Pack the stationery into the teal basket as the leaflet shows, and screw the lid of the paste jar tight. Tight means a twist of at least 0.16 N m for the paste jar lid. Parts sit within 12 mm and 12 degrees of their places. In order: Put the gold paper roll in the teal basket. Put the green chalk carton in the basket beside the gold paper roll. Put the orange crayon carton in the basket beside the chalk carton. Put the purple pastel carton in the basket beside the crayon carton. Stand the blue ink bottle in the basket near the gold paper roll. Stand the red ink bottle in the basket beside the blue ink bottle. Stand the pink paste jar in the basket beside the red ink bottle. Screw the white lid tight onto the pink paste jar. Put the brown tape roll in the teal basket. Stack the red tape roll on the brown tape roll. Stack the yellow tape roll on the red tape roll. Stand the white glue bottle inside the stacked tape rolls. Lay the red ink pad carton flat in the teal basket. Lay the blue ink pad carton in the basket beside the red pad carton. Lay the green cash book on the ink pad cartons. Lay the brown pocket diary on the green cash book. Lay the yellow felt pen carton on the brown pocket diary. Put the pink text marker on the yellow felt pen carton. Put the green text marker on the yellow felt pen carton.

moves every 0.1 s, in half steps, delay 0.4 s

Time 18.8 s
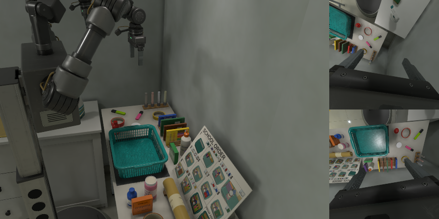C531 R465618567500600500458500591110e450541500 L387607660511599496454509588110e323545634

L471600510487510487500e447596538
L486606498487514487500e460602540
L503612487487520487500e473608543
L520614478488526486500e487610545
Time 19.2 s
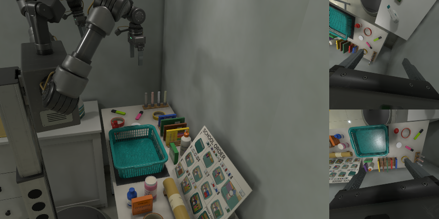C531 R465618567500600500458500591110e450541500 L374623667522597488456521587110e308560640

L536610468490530485500e506608546
L550604457491534487500e520604548
L561596449494538488500e536598549
L571588441498544487500e552588550
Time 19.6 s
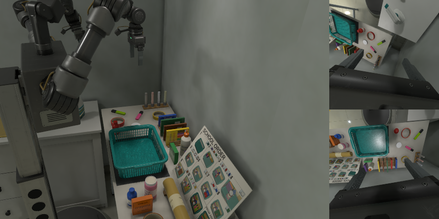C531 R465618567500600500458500591110e450541500 L372645667530592476469533589110e299581648

L574574438500546487500e566576545
L575562435503548487500e578562543
L575552435508550489500
L569542438512550489500
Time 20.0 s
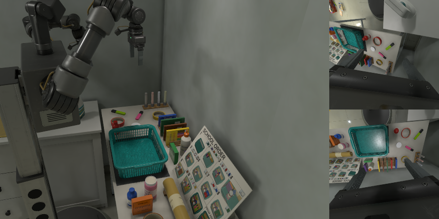C531 R465618567500600500458500591110e450541500 L383666658531587463496540591110e303602658

Re500500500 L561534444513550491500e591514530
L555524450516550492500e591496525
L551516459521550494500e598480520
L541514466524548494500e590472515
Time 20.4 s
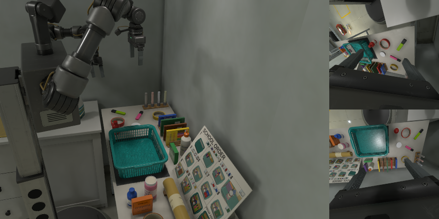C531 R465618567500600500458500591110e450541500 L398679645524587456531536588110e318615667

L532508479525544496500e581462508
L526502489525542496500e573458503
L521498496526538498500e569452499
L515496503524534499500e560448494
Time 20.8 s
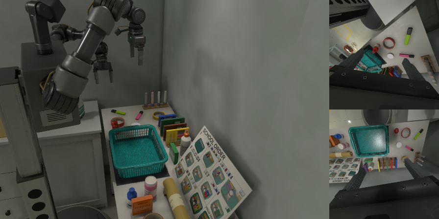C531 R465618567500600500458500591110e450541500 L409684636513591460562524575110e337616672

L510494511525530501500e552446492
L507490514523528502500e546446488
L504490516521524503500e538450487
L503488519519520502500e529458487
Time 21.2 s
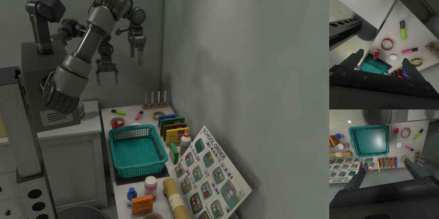C531 R465618567500600500458500591110e450541500 L414684634506596474581510558110e353607673

L503488519518516500500e523462488
L501490515514512502500e518468491
L500490513512510501500e513474491
L498494510507506501500e506484495
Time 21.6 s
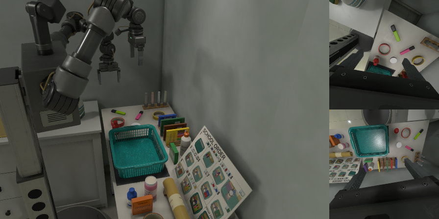C531 R465618567500600500458500591110e450541500 L416682637501599489591503542110e362597671

L500496504504504500500e506488495
Le504494498
hold
hold
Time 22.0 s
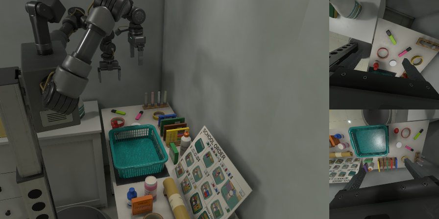C531 R465618567500600500458500591110e450541500 L416680640500600499594500534110e366590669

hold
R504510487500504500462
R511524472500510500500
R524544450500520500500
R534558431500528500500
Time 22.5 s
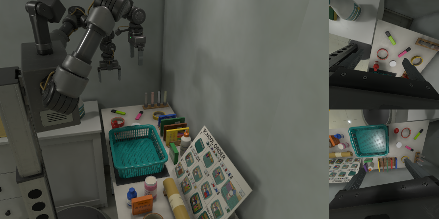C531 R465618567500600500458500591110e450541500 L416680640500600500594500533110e367589668

R541572417500536500500
R541580408500538500500
R536584403500540500500
R536584403500540500500
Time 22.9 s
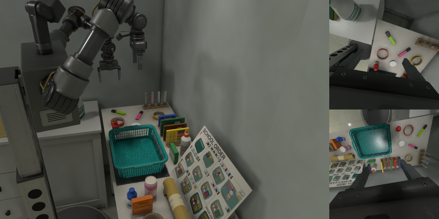C531 R468625560500600500467500594080e456542496 L415680640500600500594500533110e367589668

R541584403500540500500
R546584405500538500500
R547586407500540500500e549550433
R545588408500540500500e543552435
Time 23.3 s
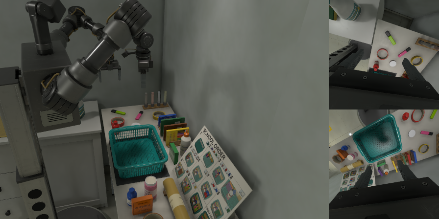C531 R475639544500600500490500599072e471549482 L416680640500600500594500533110e367589668

R541584409500538500500e549570428
R541582408500538500500e550584418
R541584403500540500500e546596409
R543584400499540498500e533594407
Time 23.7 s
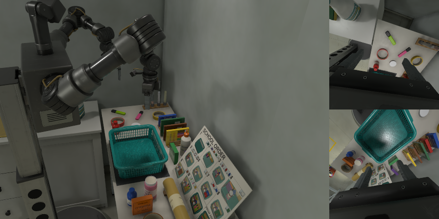C531 R484657525500600500518500598072e483559467 L416680640500600500594500533110e366589668

R544582401499538498500e522596406
R543582404500540500500
R544582406500540500500e500582417
R542580411499538498500e494582422
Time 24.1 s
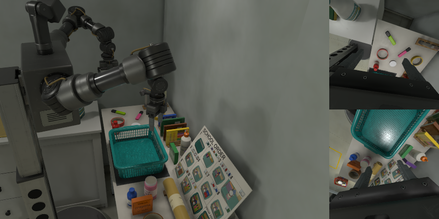C531 R494676503499600500548500588072e493575451 L416680640500600500594500533110e366589668

R541584408499540498500
R539586404500540500500e480580425
R541584403500540500500e475568429
R541580408499538498500e477558446
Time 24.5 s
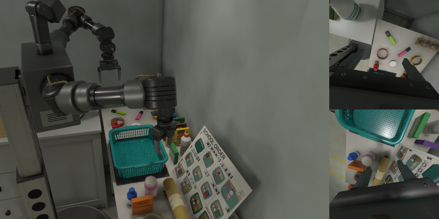C531 R503693484499600501570500572072e496593432 L416680640500600500594500533110e366589668

R540578415499536498500
R535572424499532498500
R527554443499524498500e484540477
R518532464500516500500e486532480
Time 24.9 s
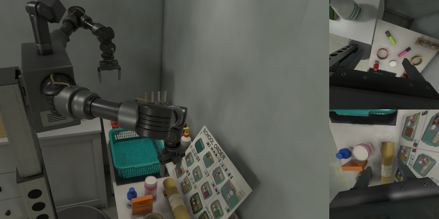C531 R511710464499600500587501549072e492609417 L416680640500600500594500533110e366589668

R507514483502508499500e495516491
R503504496e499500498
hold
hold
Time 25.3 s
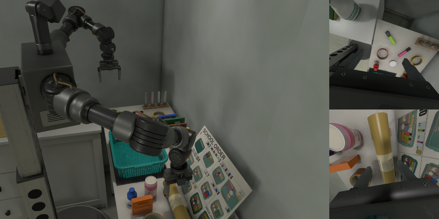C531 R518723450499600500595501530072e489618410 L416680640500600500594500533110e367589668

hold
hold
R502506499 L500498500
R502514499
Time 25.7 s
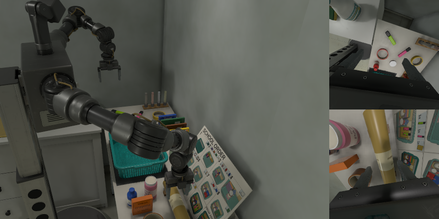C531 R518725449500600501596500528072e488620409 L416680640500600500594500533110e367589668

R502526499
R503534501
R504540498
R500542496
R499538498
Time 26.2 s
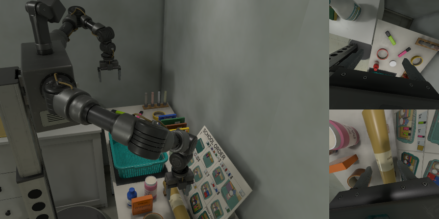C531 R519726449500600501596500528072e488620410 L416680640500600500594500533110e367589668

R499530503
R499520503
R501512502
R500506500
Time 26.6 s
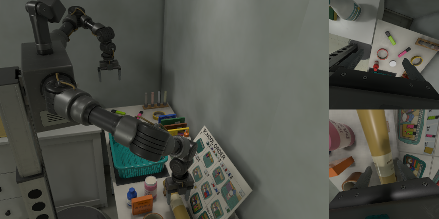C531 R519734449499600500596500528072e489625412 L416680640500600500594500533110e366589668

hold
hold
R500500500500500500467
hold
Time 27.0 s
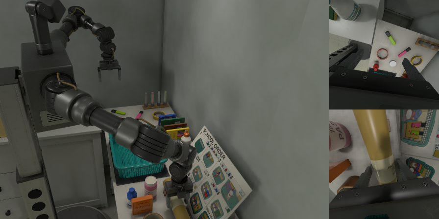C531 R519738449500600501596500528072e490628414 L416680640500600500594500533110e366589668

R500500500
hold
hold
hold
hold
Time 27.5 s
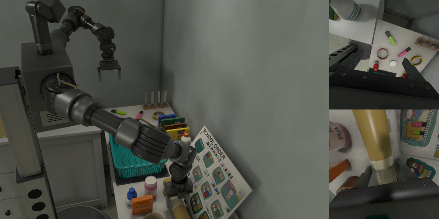C531 R519739449500600501596500528065e490628414 L416680640500600500594500533110e366589668

hold
R500494500
R498484501
R498464501
R496444502
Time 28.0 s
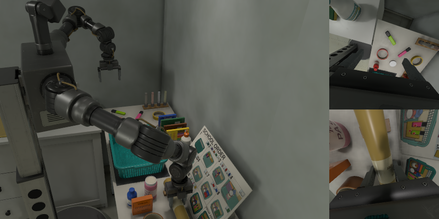C531 R519739449500600500596500528047e490628414 L416680640500600500594500533110e366589668

R496420502
R494406505
R487404527499500498500
R481412555501500493500
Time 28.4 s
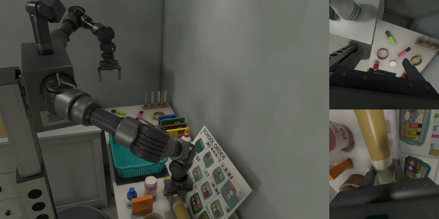C531 R519734449500600501596500528047e490626412 L416680640500600500594500533110e366589668

R473436583502500490500
R468460604504500489500e527482545
R460482612503500487500e538486566
R458492616504500487500
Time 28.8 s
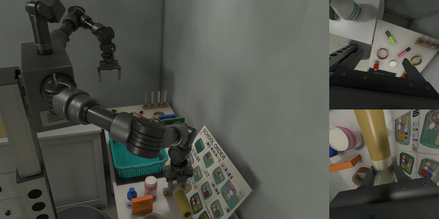C531 R517716452502600501596498528047e487618408 L416680640500600500594500533110e367589668

R456496617504500487500
R456496617504500487500
R458492616504500487500
R460488619504500487500e531494632
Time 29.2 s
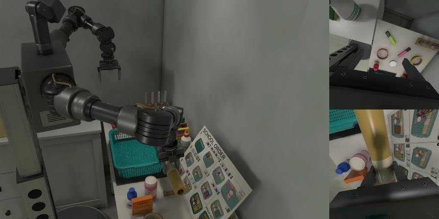C531 R510709473510599502595489528047e492613416 L416680640500600500594500533110e366589668

R459484617504500487500e521484639
R459484613504500487500e510468652
R458488611504500487500e497468661
R460492610504500487500e482466659
